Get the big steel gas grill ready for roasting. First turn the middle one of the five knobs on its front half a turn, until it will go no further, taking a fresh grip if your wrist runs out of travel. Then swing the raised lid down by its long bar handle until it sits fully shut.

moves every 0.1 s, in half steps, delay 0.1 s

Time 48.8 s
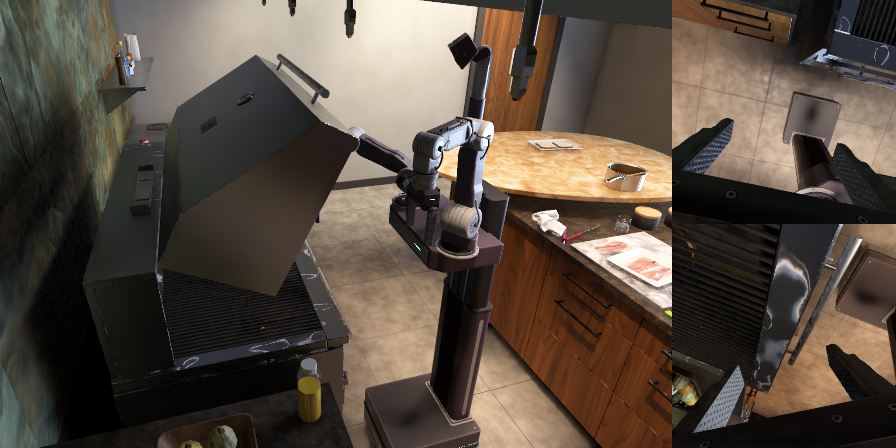C528 R475732694505577437571542557089e519645712 L564663546499600500472500596110e606601593

R506532533481530494500 L521500479
R506532533480528496500 L515500484
R508532534480528496496 L510500488
R509532532480530496500 L506500494
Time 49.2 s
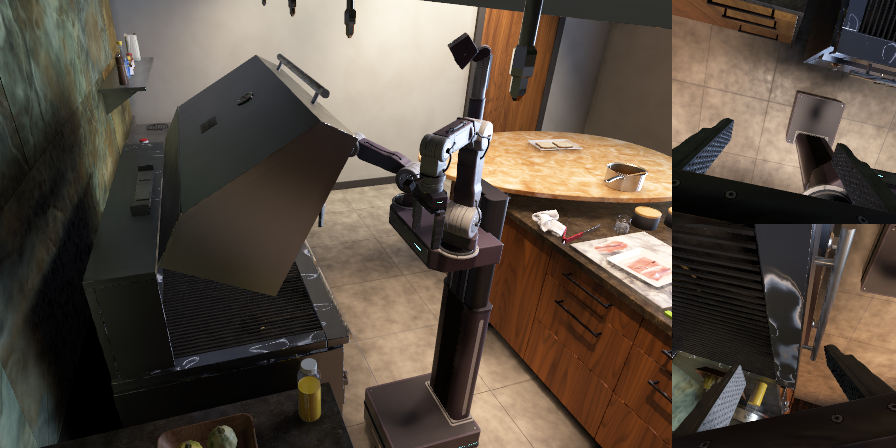C528 R476738701495568427581545537085e521652719 L567664543499600500472500596110e606601593

R508532530480530496500
R508532530480530496500
R508530530480530496496
R510530528480530498500
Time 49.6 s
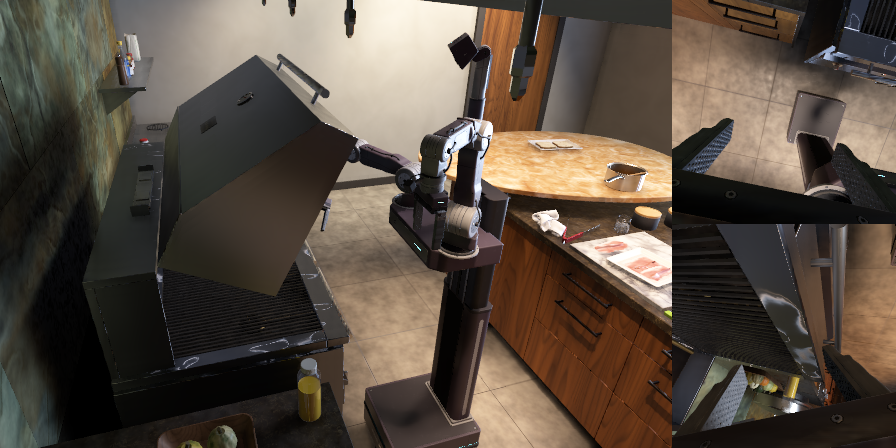C528 R477746708479556420589546508081e526665730 L567664543500600500472500596110e606601592

R511532526480528498500
R513532525482528498500
R511532524482528498497
R511532524482530498507
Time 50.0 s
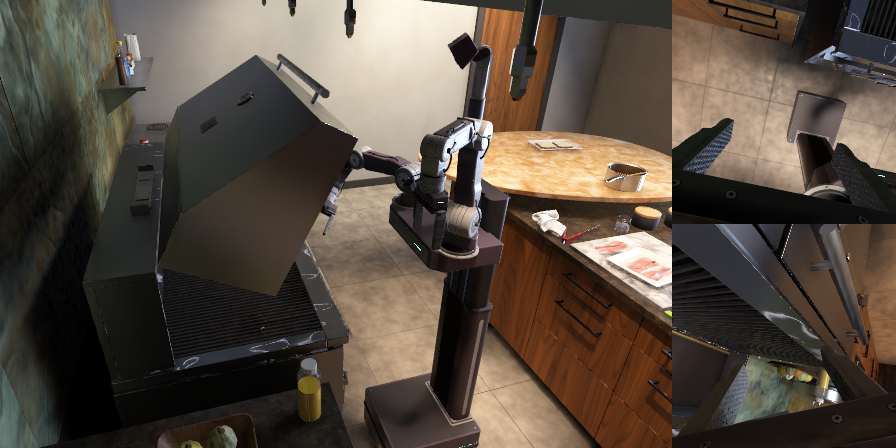C528 R479752713465546418589544487078e531673735 L567664543500600500472500596110e606601592

R512534523481530500500
R512534521481528500500
R513532519481528500496
R513532519481528500500
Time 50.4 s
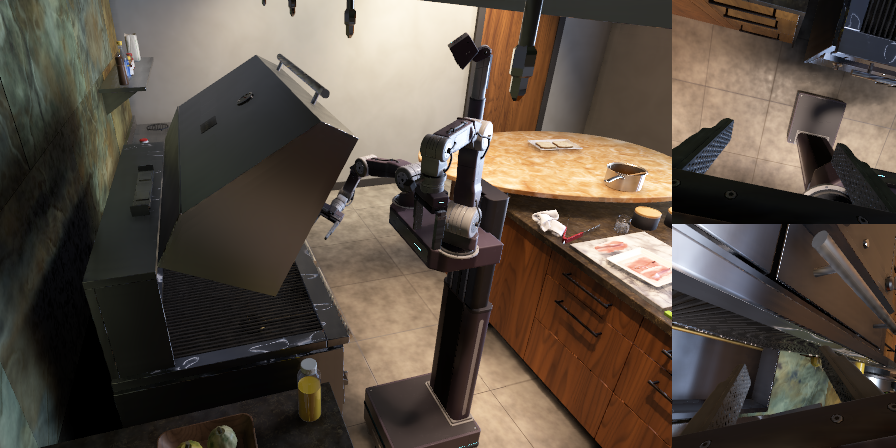C528 R482759718449534421584540463078e537684740 L567664543500600499472500596110e606601592

R514532517481528500494
R515534513481528500504
R515534511481528500500
R515534511481526500500
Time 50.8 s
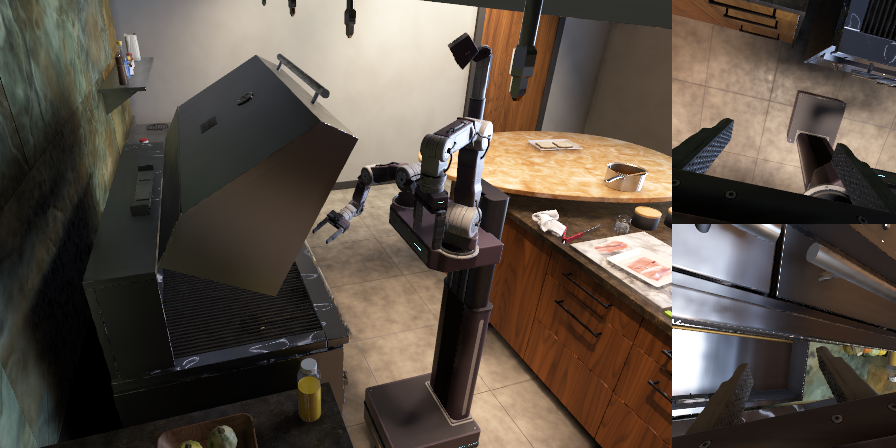C528 R485766722433523429574534442072e545694741 L567664543500600499472500596110e606601592

R516534509481526500496
R515532507483526501500
R516532503483526501500
R516532501483526501500
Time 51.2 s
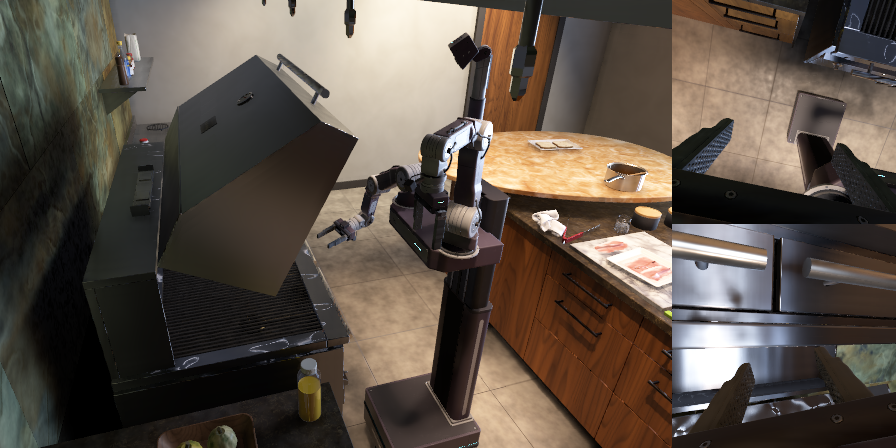C528 R488773724421513440561525425068e552706740 L567663543500600499472500596110e606601592

R515534498483526501496
R516534495483526501500
R518534491481524500500
R516532490484522499500
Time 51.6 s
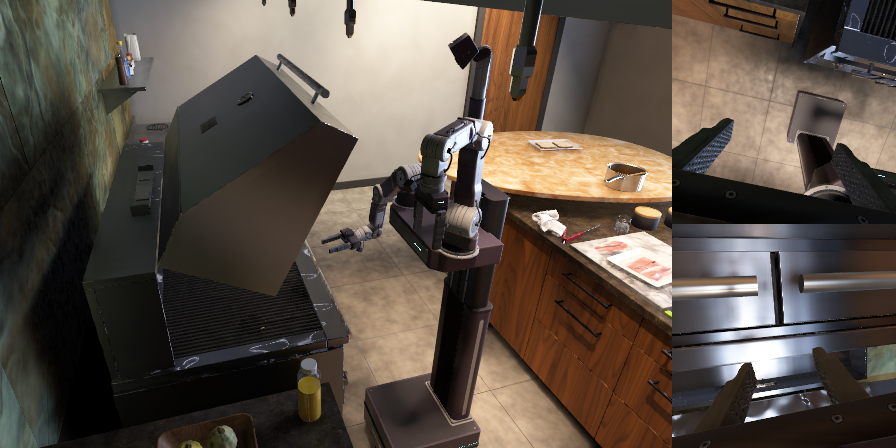C528 R491780724411505454546515412064e558715736 L567664543500600499472500596110e606601592

R514530488485520500497
R510526486487516500500
R509522486490514499500
R508516488492512500500
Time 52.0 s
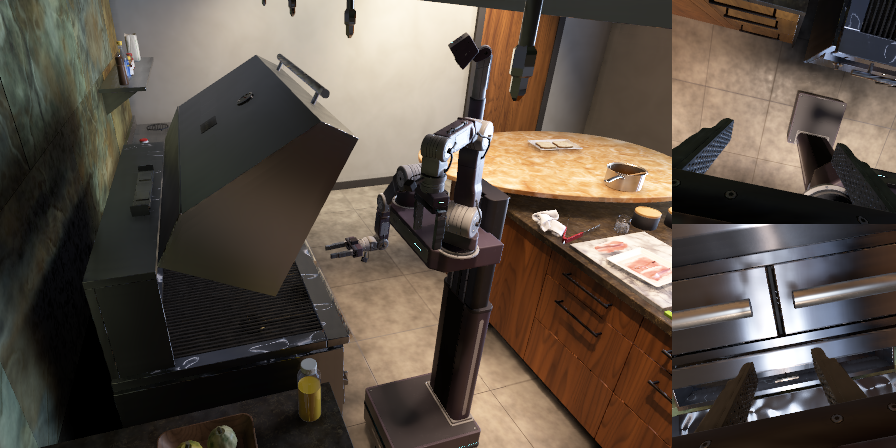C528 R494786721406501466534505406061e563723730 L567664543500600499472500596110e606601592

R506512487494508500500
R503508490496506501500
R502506492
R501504496498502499500
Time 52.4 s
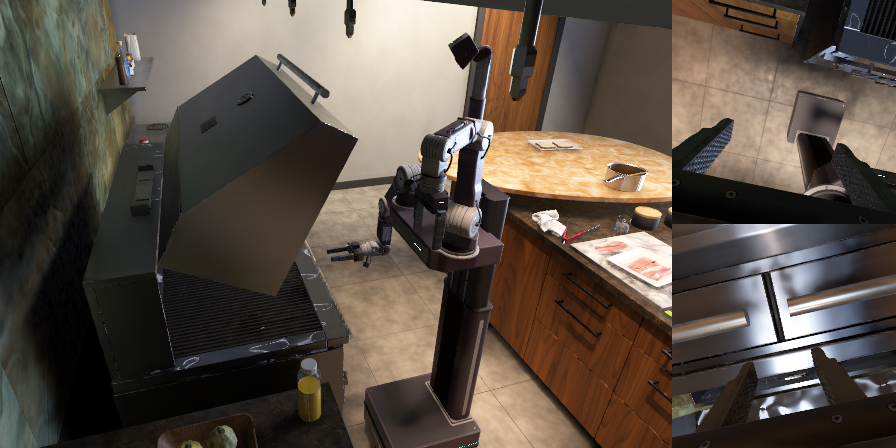C528 R495789719404500471529501404061e564727727 L567664543500600499472500596110e606601592

hold
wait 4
R499498497 L499500496
hold
R501498498
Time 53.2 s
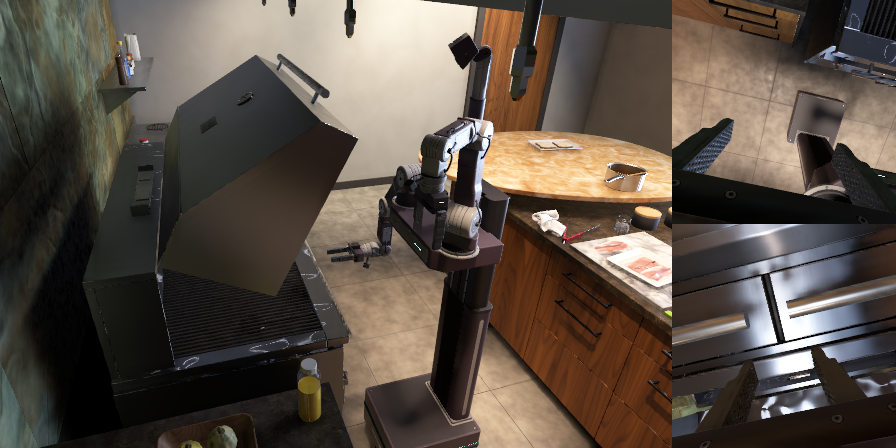C528 R495789719404500472528500404061e564727726 L567664543500600499472500596110e606601592

hold
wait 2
R498502499 L501502498
R499510497e499508502 L501510498e500510500
R501520498e499518504 L501520498e500522500
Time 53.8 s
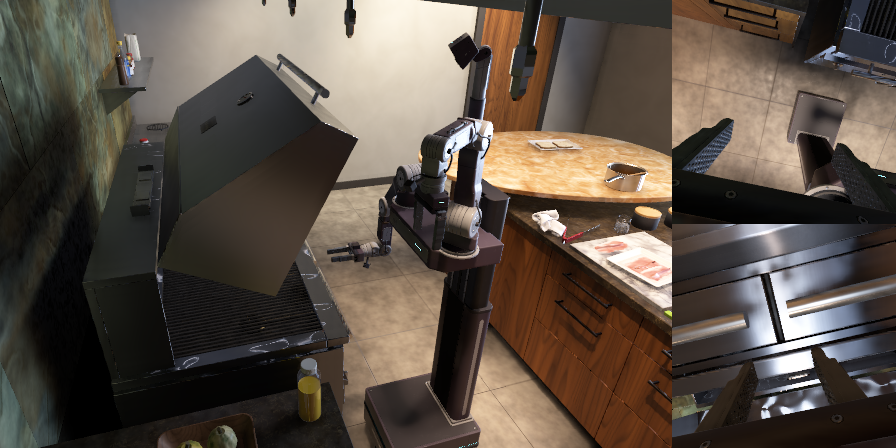C528 R495789719404500472528500404061e564727726 L567664542500600499472500596110e606601592

R501528498e499528504 L499530497e500532500
R500538500e501538498 L499538497e500538500
R500548500e502550492 L501548498e500542500
R500556500e505560483 L501556498e501544503
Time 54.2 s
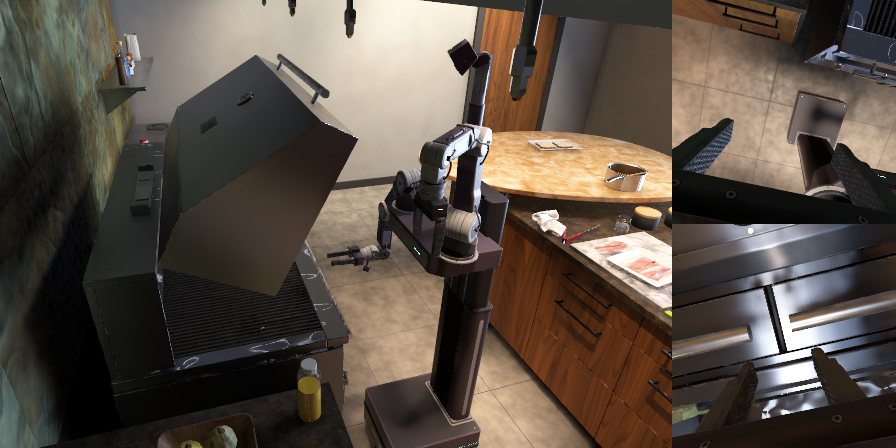C528 R495795719404500472528500404061e564733726 L567670542500600499471500596110e606607592

R500552500e504556487 L499552497e502544501
R499546497e501546496 L498546499e500544500
R498542499e499540504 L500542500e500544500
R500544500e499542502 L501544498e500544500
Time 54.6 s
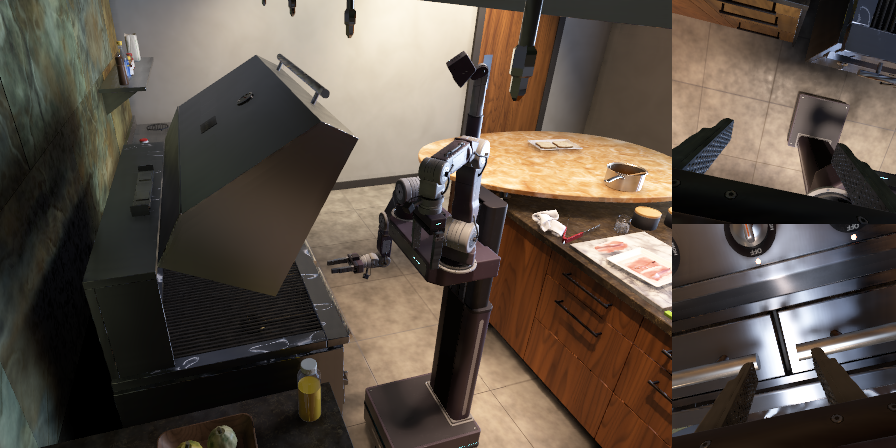C528 R495806719404500472528500404061e565745724 L567681542500600499471500596110e606616592

R500544500e500544500 L501544498e500544500
R501542498e499540504 L501542498e500544500
R501542498e499540504 L501542498e500544500
R500544500e500544500 L499544497e500544500
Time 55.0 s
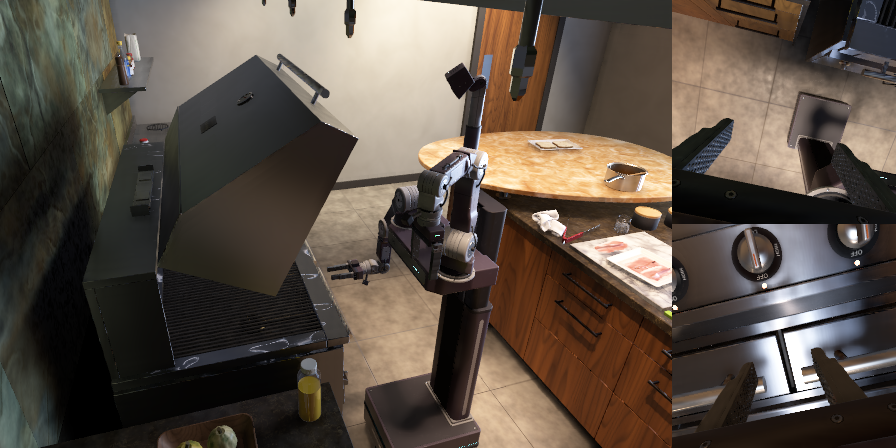C528 R495815719404500472528500404061e565754724 L567690542500600499472500596110e606626592

R500546500e501546496 L499546497e500544500
R498542499e499542504 L500544500e500544500
R498540499e498540506 L500542500e500544500
R500542500e499542504 L501542498e500544500
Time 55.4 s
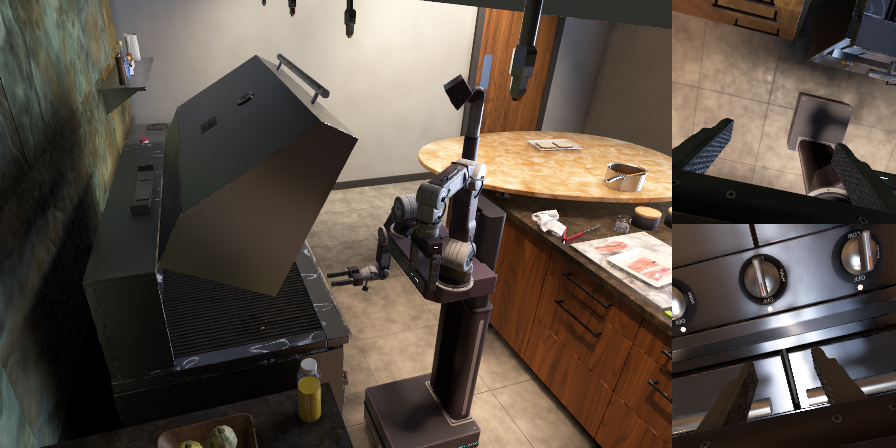C528 R495825719404500472528500404061e565763724 L567699542500600500471500596110e606635592

R501546498e501546498 L499546497e500544500
R501546498e501548496 L499548497e500544500
R501542498e499542502 L501544498e500544500
R500542500e499542504 L501542498e500544500
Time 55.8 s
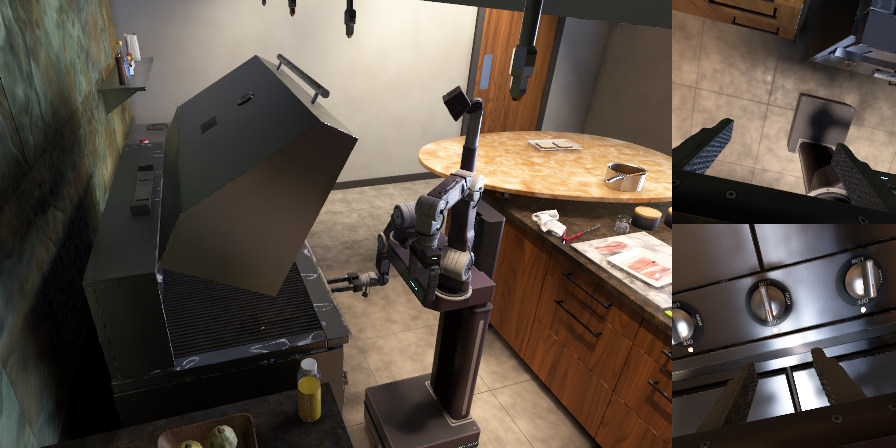C528 R495834719404500472528500404061e565772724 L567709542500600499472500596110e606644592

R500544500e499544502 L501542498e500544500
R501544498e500544500 L500544500e500544500
R501538498e498536508 L498540499e500544500
R498530499e493526521 L499530497e500544500
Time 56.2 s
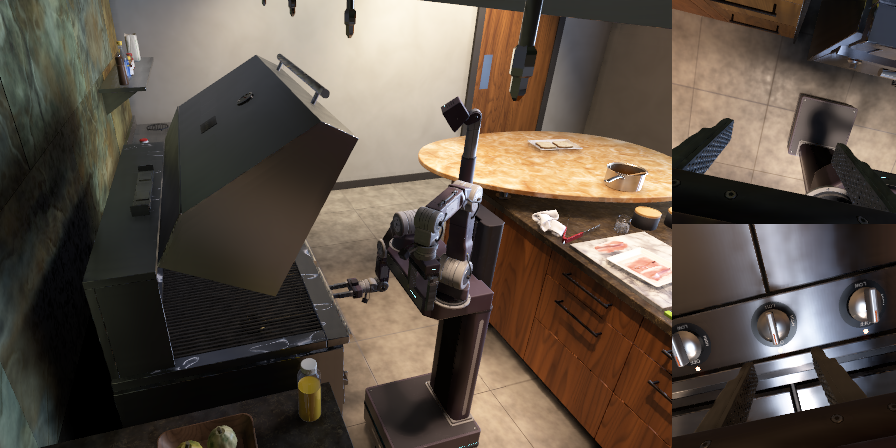C528 R495843719404500472528500404061e565782724 L567718542500600499471500596110e606654592

R498520499 L501520498
R500508500e498508506 L501510498
hold
hold
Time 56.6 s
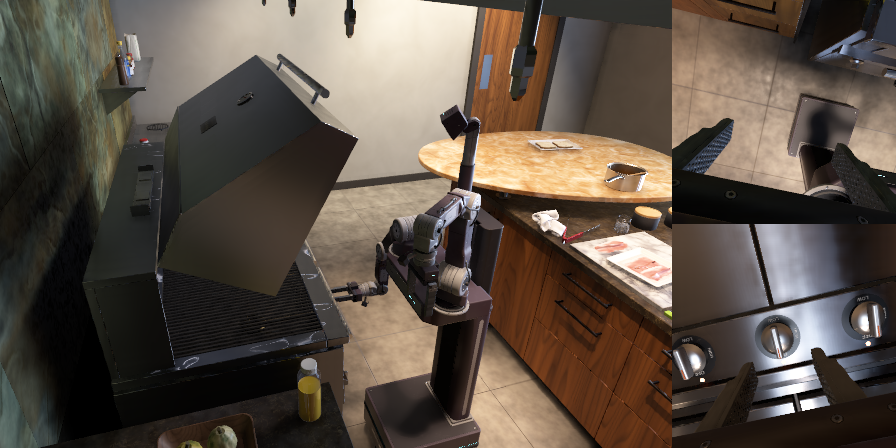C528 R495848719404500472528500404061e564785727 L567722542500600499472500596110e606660592

hold
hold
R494502498500500500503
R490502497500500500492
R480502496
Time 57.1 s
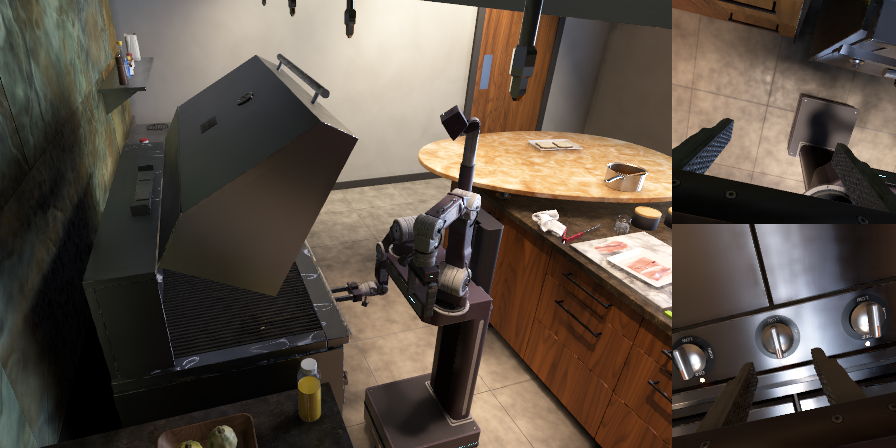C528 R495848719404500472528500404061e564786726 L567722542500600499471500596110e606660592

R473502494500500500485
R466502494
R464502495501500498478
R464502495
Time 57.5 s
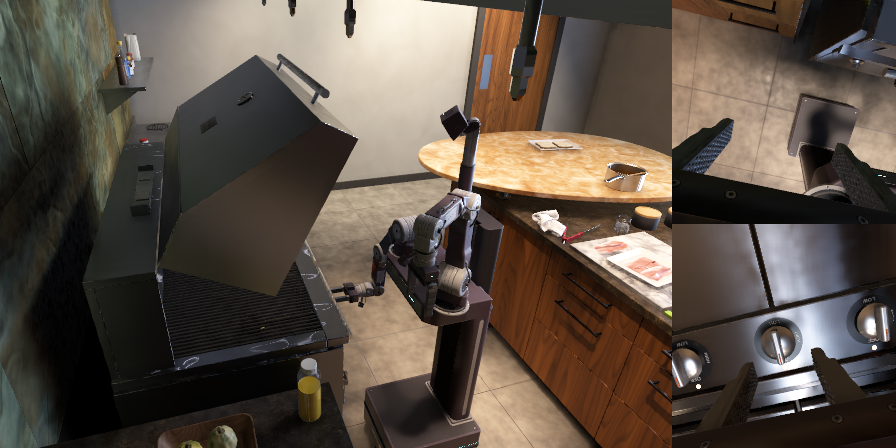C528 R489849718404500471529500404053e559787723 L567722542500600499472500596110e606660592

R464502493500500500494
R466502494
R471502493
R480502496
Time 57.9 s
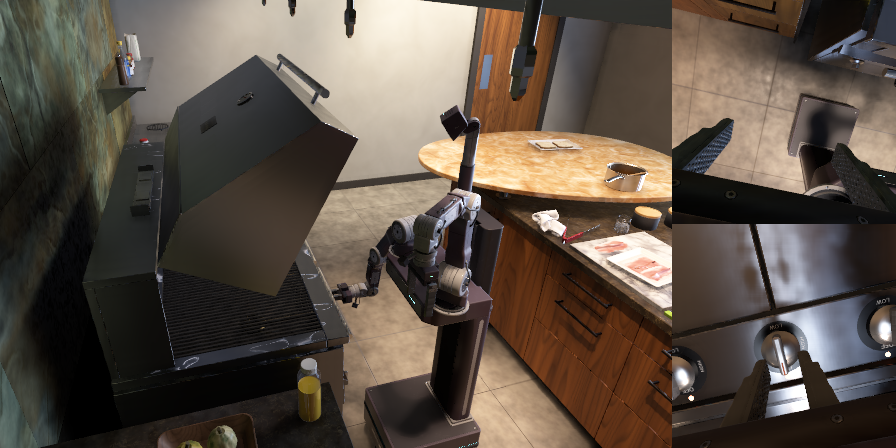C528 R482849717404500471529500404033e557788720 L567722542500600499472500596110e606660592

R488502498
hold
R498500499502500501503
hold
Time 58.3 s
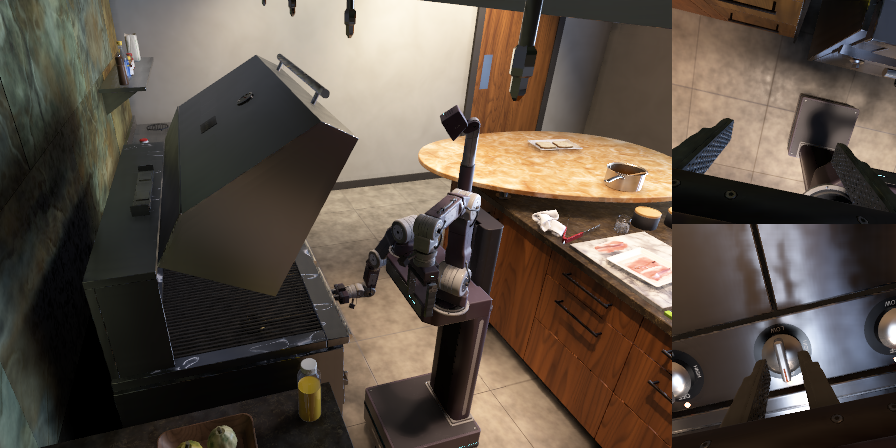C528 R479849716404500471529500404033e556790718 L567722542500600499472500596110e606660592

R500500500500500500495
hold
hold
hold
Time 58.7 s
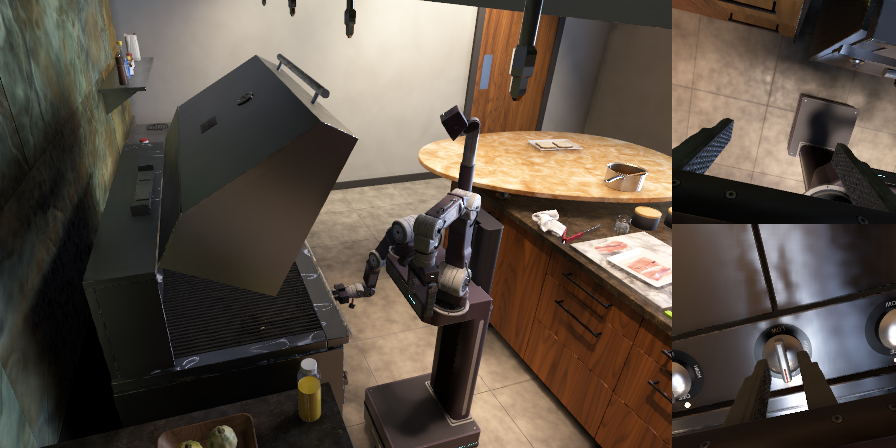C528 R479849716404500471529500404031e556790717 L567722542500600499471500596110e606660592

hold
R499498497
R497498497
R492498498500500500503
R490498497
